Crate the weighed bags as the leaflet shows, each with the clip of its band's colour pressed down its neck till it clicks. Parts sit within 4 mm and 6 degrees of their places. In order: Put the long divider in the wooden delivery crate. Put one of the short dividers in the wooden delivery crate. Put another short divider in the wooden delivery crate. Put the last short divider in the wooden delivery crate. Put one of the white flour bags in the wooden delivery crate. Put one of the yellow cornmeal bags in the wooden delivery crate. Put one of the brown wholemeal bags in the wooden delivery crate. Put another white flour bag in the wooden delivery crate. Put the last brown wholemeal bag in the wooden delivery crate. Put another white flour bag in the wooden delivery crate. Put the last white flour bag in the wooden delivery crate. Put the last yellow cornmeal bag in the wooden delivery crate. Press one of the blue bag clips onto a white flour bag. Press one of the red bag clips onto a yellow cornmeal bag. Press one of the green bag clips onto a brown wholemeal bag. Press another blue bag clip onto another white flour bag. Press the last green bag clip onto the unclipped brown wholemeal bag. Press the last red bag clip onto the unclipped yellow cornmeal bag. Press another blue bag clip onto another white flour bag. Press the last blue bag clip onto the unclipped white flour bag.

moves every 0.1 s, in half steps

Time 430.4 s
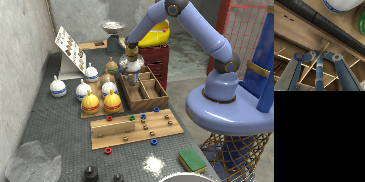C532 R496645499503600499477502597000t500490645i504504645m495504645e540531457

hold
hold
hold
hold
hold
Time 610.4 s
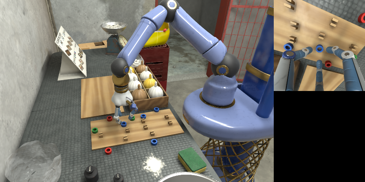C532 R487645424503600501400503495044t500470646i526515647m475515647e535538470

hold
hold
hold
hold
hold
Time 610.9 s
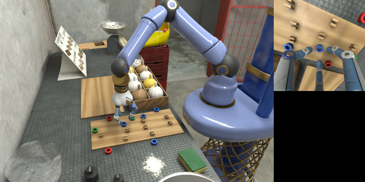C532 R487645424503600501400503495044t500470646i526515647m475515647e535538470

R499524498501500502500t500502500i497498499m503498500
R497546497t500504500i495497499m504498500
R497546497i495497500m504498500
R500530500t500504500m504498500
R500514500t500504500i497498500m504498500
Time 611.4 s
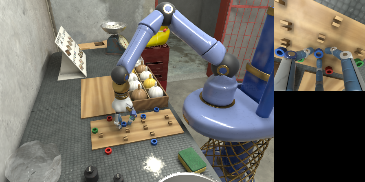C532 R487654423502600502400502495035t500474646i521513647m478513647e531542468

Rt500504500i496497500m504497500
Rt500504500m504498500
Rt500504500i496498500m504498500
Rt500504500i496498500m504498500
Rt500504500i496498500m504498500
